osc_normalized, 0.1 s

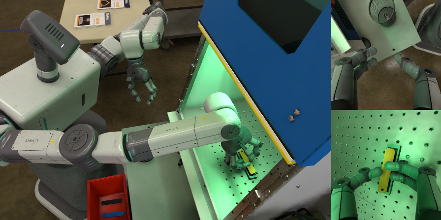R 824 154 959, 52 11 -85, -46 -80 -39, 8, tips 0 -15 131, 12 6 129, -12 14 130. L 372 213 954, 26 -15 -95, -95 -21 -22, 34, tips 0 26 146, 12 -25 146, -12 -25 147. Camera 816 -326 1625, -37 58 -73, 84 54 0

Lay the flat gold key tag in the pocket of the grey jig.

[0.002, -0.004, -0.013, 0.000, 0.000, 0.000, 1.00, 0.000, 0.000, 0.000, 0.000, 0.000, 0.000, 0.000, 0.000, 0.000, 0.000, 0.000, 0.000, 0.000, 0.000, 0.000, 0.46, 0.000, 0.000, 0.000, 0.000, 0.000, 0.000, 0.000, 0.000, 0.000]
